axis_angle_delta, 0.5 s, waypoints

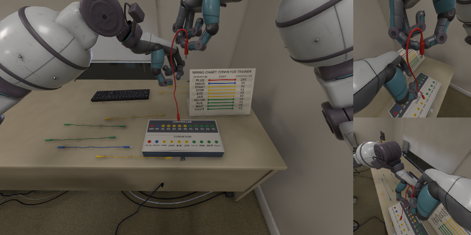R 609 -28 506, -19 29 -94, 76 65 5, 0, tips 24 44 133, 27 69 135, 8 55 79. L 629 7 394, -21 -32 -92, -82 58 -1, 12, tips 24 -35 134, 26 -81 135, 9 -54 93. Base. Head 0 45. Camera 226 0 625, 71 0 -71, 0 -100 0

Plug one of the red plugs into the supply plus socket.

right position: 0.0 0.0 0.0; thumb: 0.1 1.2 -0.5; index: 0.2 -1.1 -0.6; middle: 0.0 0.0 0.0
left position: -0.1 0.2 -1.5; thumb: 0.0 0.0 0.0; index: 0.0 0.0 0.0; middle: 0.0 0.0 0.0
base: 0.0 0.0 0.0
